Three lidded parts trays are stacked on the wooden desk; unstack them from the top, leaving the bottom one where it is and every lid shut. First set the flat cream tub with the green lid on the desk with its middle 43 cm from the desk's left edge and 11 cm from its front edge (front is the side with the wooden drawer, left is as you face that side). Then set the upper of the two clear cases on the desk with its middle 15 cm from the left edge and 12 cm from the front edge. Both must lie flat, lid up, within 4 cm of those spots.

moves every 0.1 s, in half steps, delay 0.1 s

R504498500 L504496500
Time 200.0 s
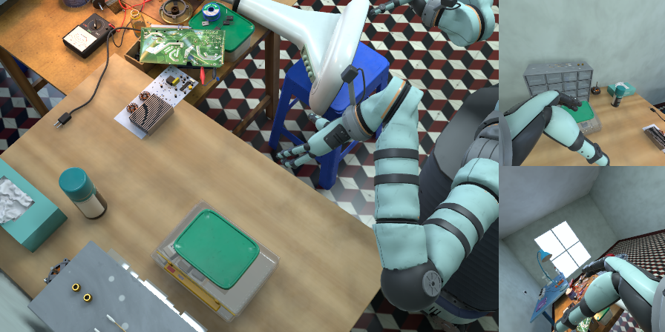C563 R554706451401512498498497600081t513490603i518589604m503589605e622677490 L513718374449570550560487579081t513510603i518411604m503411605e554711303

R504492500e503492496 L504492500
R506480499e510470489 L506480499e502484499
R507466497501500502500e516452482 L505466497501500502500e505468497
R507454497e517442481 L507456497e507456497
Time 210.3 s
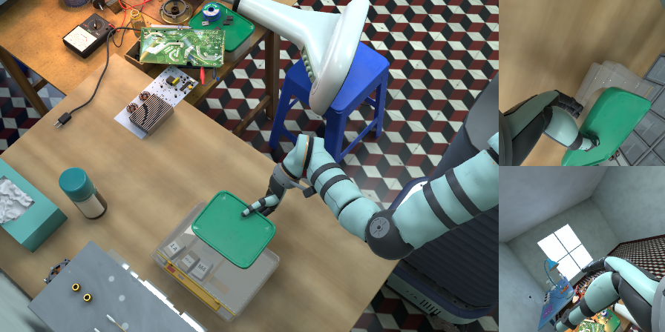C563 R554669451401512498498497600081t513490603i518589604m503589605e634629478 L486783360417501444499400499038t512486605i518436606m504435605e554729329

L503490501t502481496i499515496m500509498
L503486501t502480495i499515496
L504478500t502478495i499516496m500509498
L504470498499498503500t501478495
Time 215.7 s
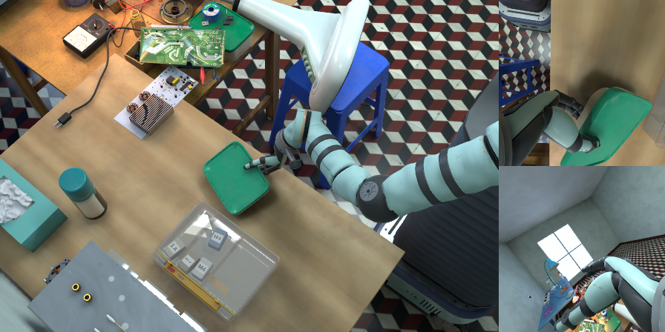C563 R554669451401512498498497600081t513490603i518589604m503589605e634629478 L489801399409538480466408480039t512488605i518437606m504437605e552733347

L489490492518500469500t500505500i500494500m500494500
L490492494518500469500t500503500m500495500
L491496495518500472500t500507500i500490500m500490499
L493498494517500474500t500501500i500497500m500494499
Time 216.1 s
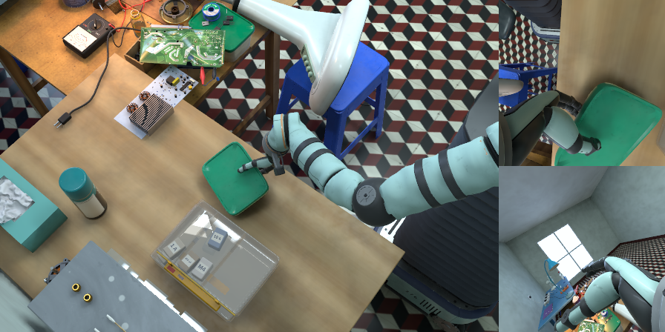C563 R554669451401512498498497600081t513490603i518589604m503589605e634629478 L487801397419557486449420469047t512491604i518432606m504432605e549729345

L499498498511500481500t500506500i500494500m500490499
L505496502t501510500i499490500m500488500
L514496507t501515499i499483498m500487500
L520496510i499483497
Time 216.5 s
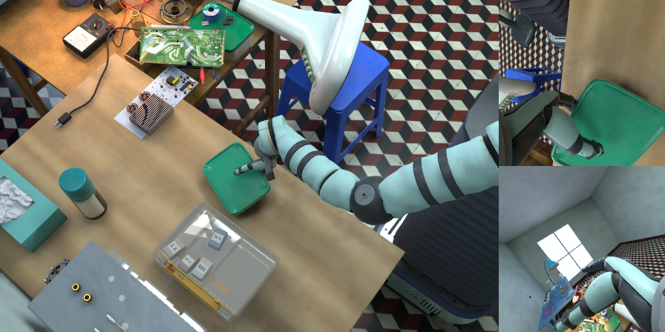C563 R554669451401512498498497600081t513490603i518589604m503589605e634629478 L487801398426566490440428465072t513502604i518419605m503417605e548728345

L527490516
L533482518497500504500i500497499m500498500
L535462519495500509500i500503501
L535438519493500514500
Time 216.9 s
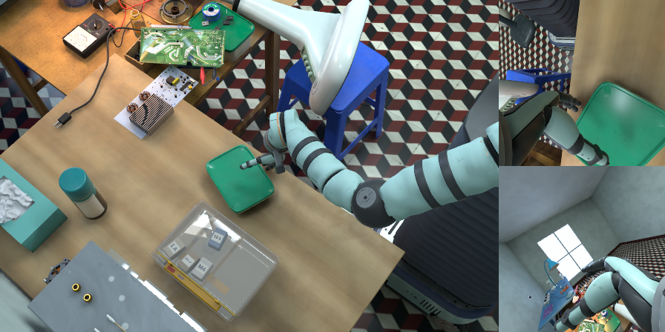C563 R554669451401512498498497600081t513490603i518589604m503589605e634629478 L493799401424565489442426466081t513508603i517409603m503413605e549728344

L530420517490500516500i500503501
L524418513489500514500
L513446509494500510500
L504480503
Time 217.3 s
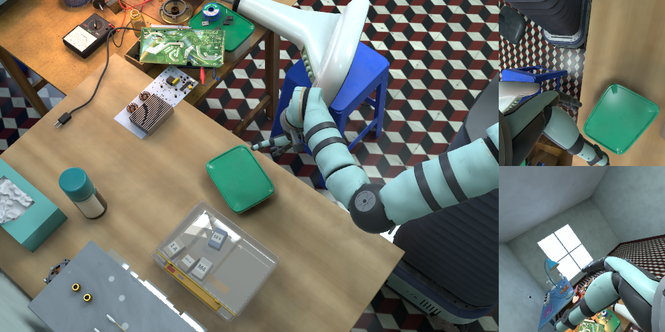C563 R554669451401512498498497600081t513490603i518589604m503589605e634629478 L498783404418555486450418470081t513509603i517412604m503412605e547725340

hold
L502496499
hold
hold
hold
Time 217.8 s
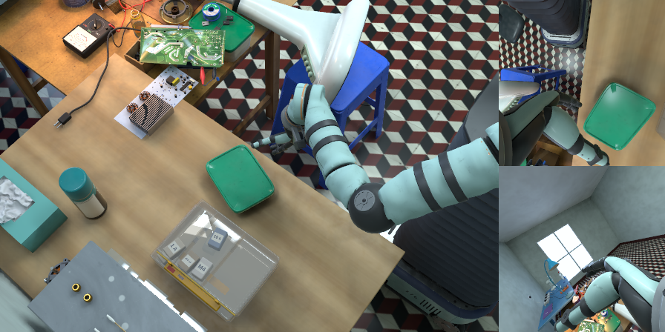C563 R554669451401512498498497600081t513490603i518589604m503589605e634629478 L498782404418555485451418471081t513509603i517413604m503412605e547724340

hold
hold
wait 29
L494496478503496496500
L486498451507490492500
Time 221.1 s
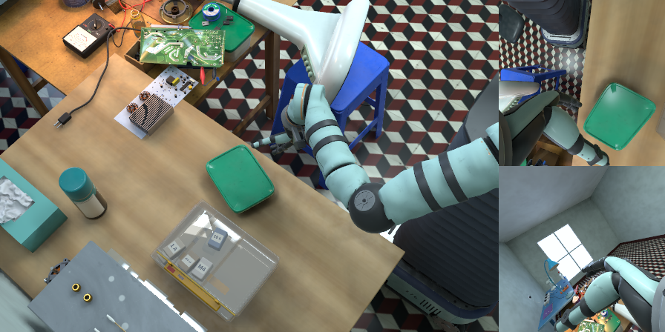C563 R554669451401512498498497600081t513490603i518589604m503589605e634629478 L498782404418555485451418470081t513509603i517413604m503412605e547724340

L477498429510486489500t500501500i501499500m500499500
L470496414510486489500t500500501i501500501m500500501
L467494407510486489500t500501500i500499500m500499500
L466492405512484488500t500499500i500501500m500501500
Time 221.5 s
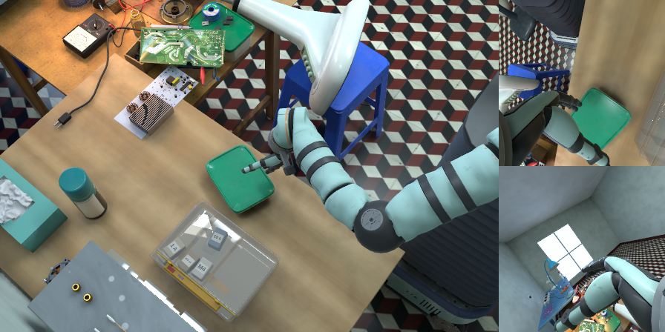C563 R554669451401512498498497600081t513490603i518589604m503589605e634629478 L492783387424563482448425460081t513510604i518411604m503412605e547720330

L466494405512484488500t500501500i500499500m500499500
L467496407509484487500
L470498414509484487500
L474502426510486489500m500499500
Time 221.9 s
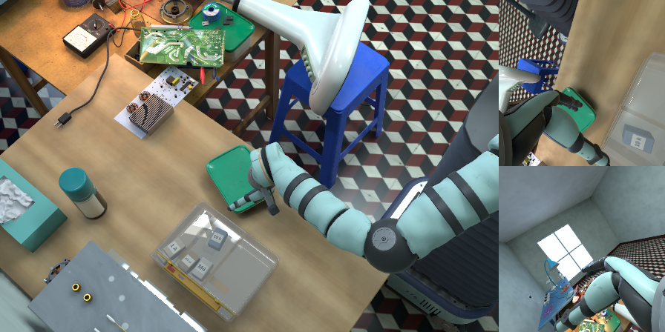C563 R554669451401512498498497600081t513490603i518589604m503589605e634629478 L484783366434572478446435447081t513510603i518413605m503411605e549714319

L480506439509488491500
L486506451507488492500
L490508465506490493500
L495508476505492496500
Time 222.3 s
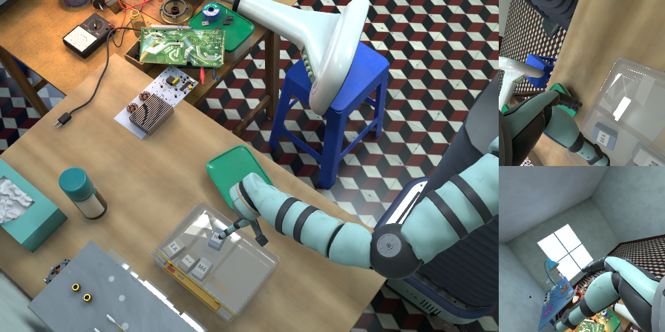C563 R554669451401512498498497600081t513490603i518589604m503589605e634629478 L480785354442578478447443438081t513510603i518412605m503410605e550713317

L499502489
hold
L503496501500500500500
hold
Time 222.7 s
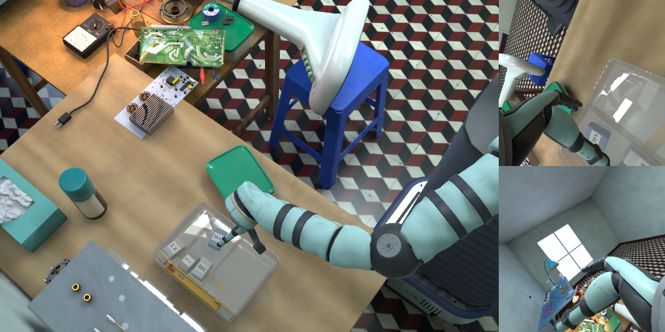C563 R554669451401512498498497600081t513490603i518589604m503589605e634629478 L479786351443579478448445435081t513510603i518412605m503410605e550714317

hold
L502514499
L502530499
L503536501
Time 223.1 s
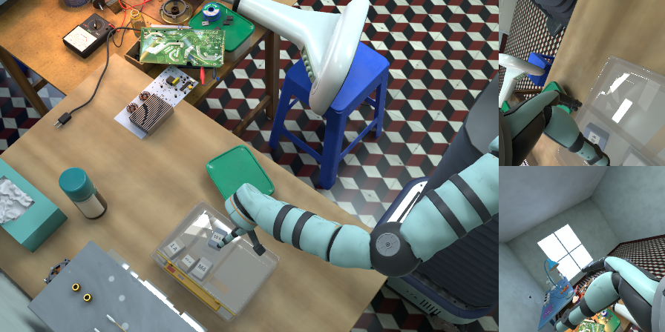C563 R554669451401512498498497600081t513490603i518589604m503589605e634629478 L479789351444580478447445435081t513510603i518412605m503410605e550715318

L503534501
L504528500
L505520502
L507514506
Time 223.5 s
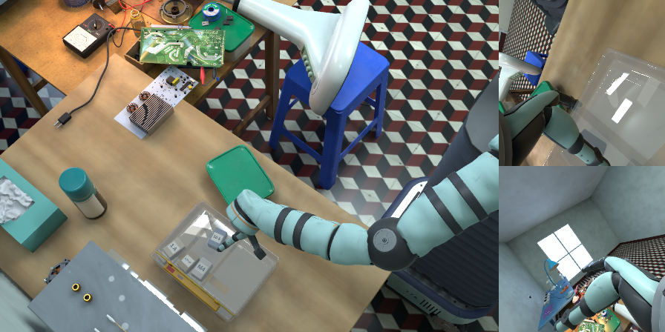C563 R554669451401512498498497600081t513490603i518589604m503589605e634629478 L479796352443579477448444435081t511517601i518412605m503410605e551719321

L510510511t503491504
L515508517t504488505
L522504523t504484506
L522502523t504480508
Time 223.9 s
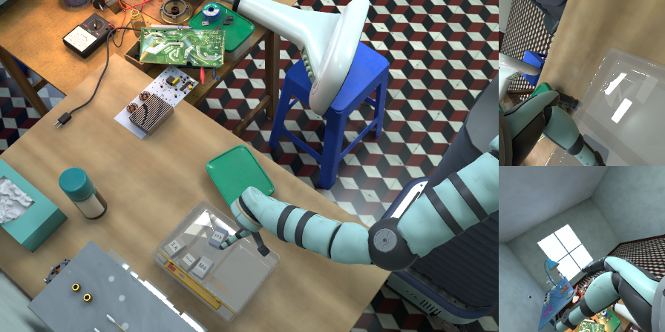C563 R554669451401512498498497600081t513490603i518589604m503589605e634629478 L481797354443579477448443436081t511523598i518412605m503410605e551720322

L519498517t505477509
L513486509496500502500t505475509
L505474502491500504500t505475508
L502474499485500510500t505478506
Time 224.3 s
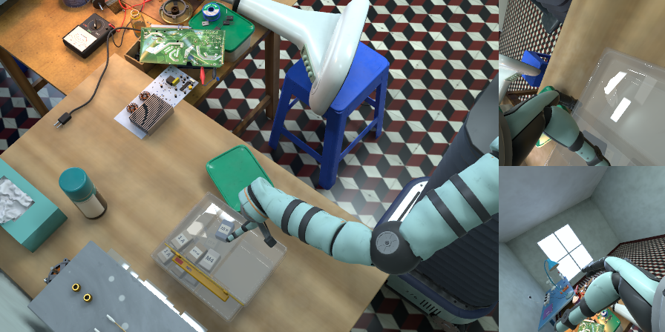C563 R554669451401512498498497600081t513490603i518589604m503589605e634629478 L483795357441577475449441438081t512512603i518412605m503410605e552719320

L501482497477500517500
L507494506475500521500t502492501
L512502512473500522500t500498500
L516506515473500522500t499503499
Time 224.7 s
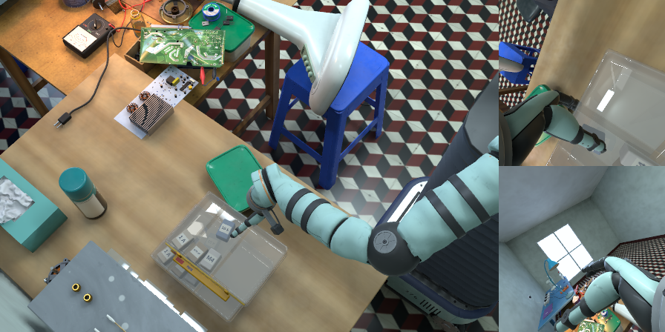C563 R554669451401512498498497600081t513490603i518589604m503589605e634629478 L483793357432563463458425449072t516495607i518411604m503410605e551717319

L514508515475500523500t498506499m500501500
L510506513474500524500t497511498
L509506509473500522500t498511498i500501500m500502500
L510504506473500522500t498508498m500501500
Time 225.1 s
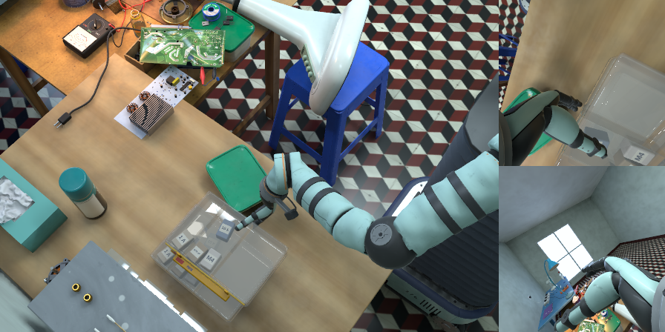C563 R554669451401512498498497600081t513490603i518589604m503589605e634629478 L485794359423542452472410466079t514503605i518412605m503411605e552722323

L507502506473500522500t499503499m500502500
L506500504473500522500
L503500501473500522500t500499500i500499499m500503500
L501500497474500524500t500495501i500499500m500502500
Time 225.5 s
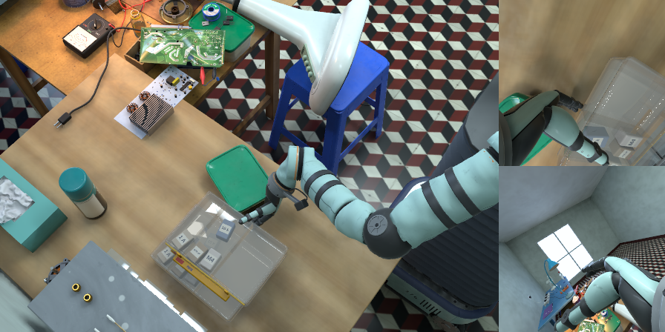C563 R554669451401512498498497600081t513490603i518589604m503589605e634629478 L486795360418518446488402485081t513508604i518416606m503413605e553728329

L501498497475500521500t500499500i500498499
L502496499484500512500
hold
hold
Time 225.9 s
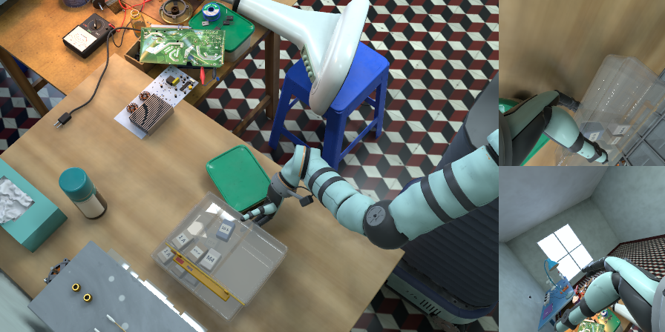C563 R554669451401512498498497600081t513490603i518589604m503589605e634629478 L485794360417500445500400500077t513506604i518418606m503415605e554732335

L502496499500498500500t500496500i500497499m500503500
L502496499500494500500t500491500i500503499m500509500
Lt500487500i500506499m500512500
L502496499t500488500m500512500
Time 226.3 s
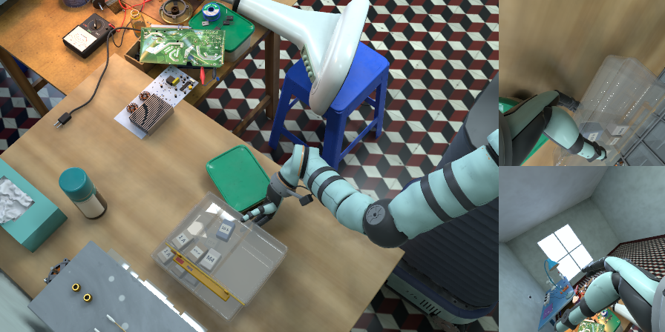C563 R554669451401512498498497600081t513490603i518589604m503589605e634629478 L485794359418500442500400500068t513500604i517420607m503420605e554732336

Lt500487500i500508499m500512500
L501496497t500487500i500510500m500512500
L502494499t500495500i500511500m500499500
L502492499t500501500
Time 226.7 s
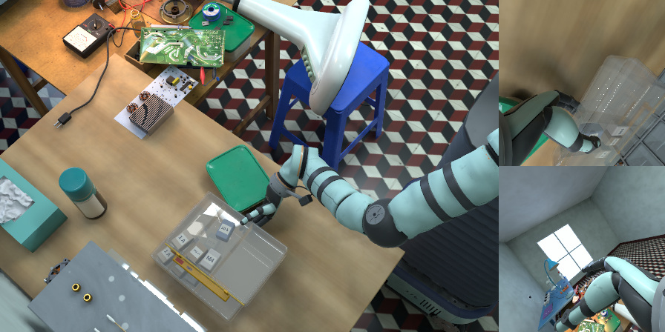C563 R554669451401512498498497600081t513490603i518589604m503589605e634629478 L485794359418500442500400500046t513489605i517430606m503430606e554732336

L503490501t500488498m500505498
L503486501t501473494i500514498m500511498
L503478501t503463488i500521495m500514497
L502470499t503466489i500522495
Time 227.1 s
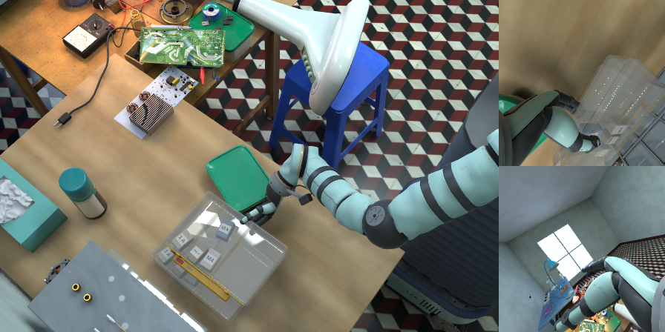C563 R554669451401512498498497600081t513490603i518589604m503589605e634629478 L485793359418501442499400500044t513487604i518430606m503430605e554732335

L502468499t503466489i499524495m500515497
L503468501
L503468501499500503500
L504470500
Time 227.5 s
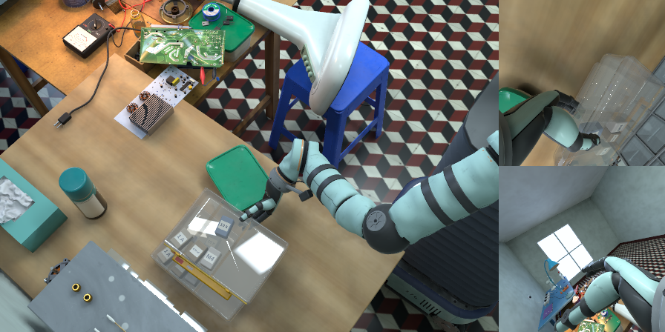C563 R554669451401512498498497600081t513490603i518589604m503589605e634629478 L485787359418501442499400499044t514486605i517430605m503430605e553730332

L502480499
L502490499
Lt501466488
hold
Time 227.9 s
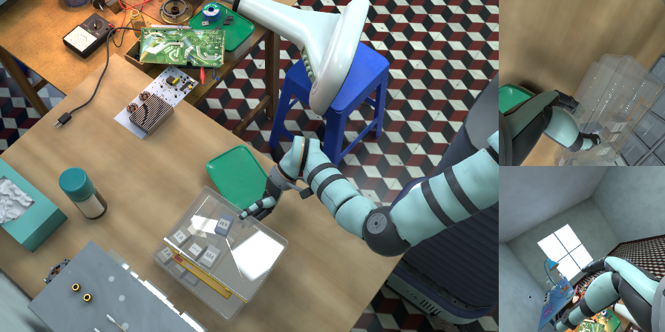C563 R554669451401512498498497600081t513490603i518589604m503589605e634629478 L485784359418501443500400499044t514486605i517430605m503430605e553729331

L507496501
L529494501500500500500
L557492504502500499500
L581490503504502498500t500466488m501514497
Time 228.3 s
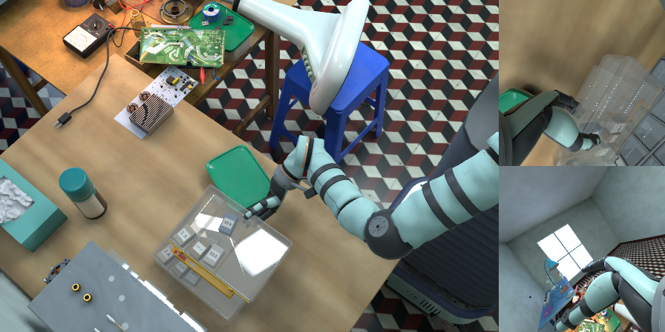C563 R554669451401512498498497600081t513490603i518589604m503589605e634629478 L489784359418502443499400499044t514486605i516430605m502430605e554729329

L597488505505502497500
L604490504505500496500
L602490505505500496500
L603490506505500497500
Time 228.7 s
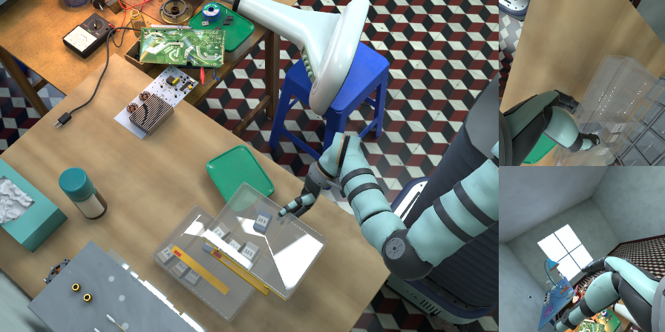C563 R554669451401512498498497600081t513490603i518589604m503589605e634629478 L510783360417507444495400494044t513486605i517430605m503430605e561732321

L603490506505500497500
L602492505505500496500
L599494504505500497500t500467488
L586506503504500498500
